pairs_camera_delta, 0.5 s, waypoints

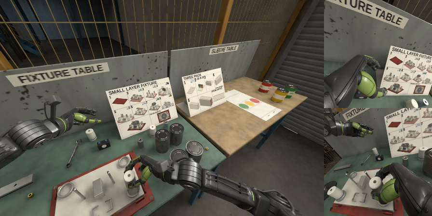R -116 253 426, -77 64 7, -38 -54 75, 33, tips 15 23 124, 24 69 125, 6 72 125, -10 43 56, -22 42 51. L -302 39 534, 61 14 78, 67 44 -60, 60, tips 14 -9 125, 24 -84 126, 6 -84 126, -10 -40 66, -21 -39 59. Base. Camera 582, 0 -80 -60

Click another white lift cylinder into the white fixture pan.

R: position x=-2 y=+14 z=+6 rotation rx=+0.0 ry=-1.2 rz=-0.9 grip=-15 thumb thumb_x=+2 thumb_y=+19 thumb_z=-5 index index_x=-1 index_y=-12 index_z=-3 middle middle_x=+1 middle_y=-8 middle_z=-2 ring ring_x=+0 ring_y=+0 ring_z=+0 little little_x=+0 little_y=+0 little_z=+0 | L: position x=+0 y=+0 z=+0 grip=+1 thumb thumb_x=+0 thumb_y=+1 thumb_z=-1 index index_x=+0 index_y=+0 index_z=+0 ring ring_x=+0 ring_y=+0 ring_z=+0 little little_x=+0 little_y=+0 little_z=+0 | base forward=+0 left=+0 turn_left=+0.0
